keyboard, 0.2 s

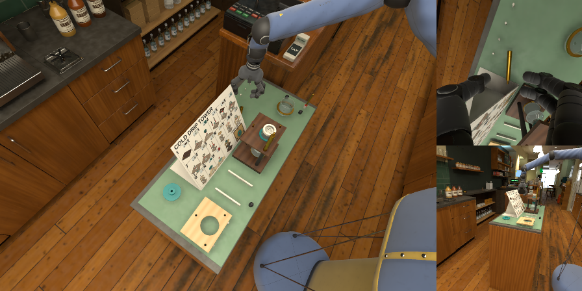R 208 880 777, 1 100 -1, 98 -1 -20, 59, tips 0 -49 176, 15 33 161, -15 32 161. Base. Camera 1910, 7 88 47, 100 -8 0

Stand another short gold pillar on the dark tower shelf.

> f47 x13 thumb 0 7 -11
